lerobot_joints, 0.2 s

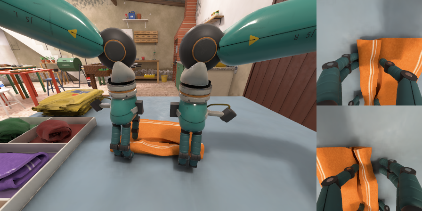R joints 83 42 -82 103 -103 78 90, 423 -72 23, 5 0 -100, -99 16 -5, 47, tips 0 -33 146, 12 31 147, -12 31 147. L joints 94 42 -97 98 -94 65 67, 449 77 23, 5 0 -100, 99 -16 5, 47, tips 0 32 145, 12 -31 147, -12 -31 146. Torso joints 481. Base. Head 0 24. Camera 200 0 250, 91 0 -41, 0 -100 0
{"right_j1.pos": 82.8, "right_j2.pos": 41.9, "right_j3.pos": -81.7, "right_j4.pos": 103.3, "right_j5.pos": -103.2, "right_j6.pos": 77.8, "right_j7.pos": 89.5, "right_grip.pos": 37, "right_thumb_x.pos": 0.0, "right_thumb_y.pos": -32.7, "right_thumb_z.pos": 145.6, "right_index_x.pos": 11.5, "right_index_y.pos": 31.0, "right_index_z.pos": 146.8, "right_middle_x.pos": -11.5, "right_middle_y.pos": 31.0, "right_middle_z.pos": 146.9, "left_j1.pos": 94.3, "left_j2.pos": 41.8, "left_j3.pos": -96.5, "left_j4.pos": 98.1, "left_j5.pos": -93.5, "left_j6.pos": 65.0, "left_j7.pos": 67.4, "left_grip.pos": 37, "left_thumb_x.pos": 0.0, "left_thumb_y.pos": 32.5, "left_thumb_z.pos": 145.4, "left_index_x.pos": 11.5, "left_index_y.pos": -31.3, "left_index_z.pos": 146.7, "left_middle_x.pos": -11.5, "left_middle_y.pos": -31.3, "left_middle_z.pos": 146.5, "t1.pos": 480.8, "forward.pos": 0.0, "left.pos": 0.0, "turn_left.pos": 0.0, "pan.pos": 0.0, "tilt.pos": 24.2}

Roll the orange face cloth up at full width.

{"right_j1.pos": 82.6, "right_j2.pos": 41.9, "right_j3.pos": -81.8, "right_j4.pos": 104.1, "right_j5.pos": -103.6, "right_j6.pos": 77.8, "right_j7.pos": 90.3, "right_grip.pos": 47, "right_thumb_x.pos": 0.0, "right_thumb_y.pos": -40.7, "right_thumb_z.pos": 145.6, "right_index_x.pos": 11.5, "right_index_y.pos": 39.0, "right_index_z.pos": 146.8, "right_middle_x.pos": -11.5, "right_middle_y.pos": 39.0, "right_middle_z.pos": 146.9, "left_j1.pos": 94.3, "left_j2.pos": 42.1, "left_j3.pos": -96.6, "left_j4.pos": 99.1, "left_j5.pos": -93.9, "left_j6.pos": 65.0, "left_j7.pos": 68.2, "left_grip.pos": 48, "left_thumb_x.pos": 0.0, "left_thumb_y.pos": 40.5, "left_thumb_z.pos": 145.4, "left_index_x.pos": 11.5, "left_index_y.pos": -39.3, "left_index_z.pos": 146.7, "left_middle_x.pos": -11.5, "left_middle_y.pos": -39.3, "left_middle_z.pos": 146.5, "t1.pos": 480.8, "forward.pos": 0.0, "left.pos": -0.1, "turn_left.pos": 0.0, "pan.pos": 0.0, "tilt.pos": 24.1}
